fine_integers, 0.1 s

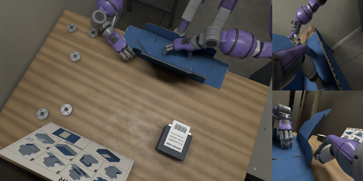R 563 -211 845, -6 60 -80, 55 69 48, 0, tips 15 45 123, 21 51 126, 5 49 124, -13 51 122. L 438 -22 814, 16 0 -99, -18 98 -3, 96, tips 16 14 121, 21 -101 125, 4 -106 125, -13 -107 122. Base. Camera 963 47 1792, -25 -15 -96, -49 87 -1
56275,-21075,84464,-7642,-26670,-8651,0,1471,4514,12263,2110,5111,12573,516,4859,12397,-1263,5144,12192,43763,-2163,81440,-2750,29644,-191,9600,1576,1417,12142,2101,-10142,12526,406,-10610,12542,-1253,-10705,12178,0,0,0

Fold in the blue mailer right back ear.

55068,-21186,84175,-7068,-26831,-8869,0,1907,7032,10936,1902,3267,11651,514,4165,12005,-1264,5225,12192,43756,-1799,79687,-2766,29713,-43,8780,1782,817,12280,2257,-9111,12746,419,-10585,12535,-1247,-10664,12180,-5,-4,0
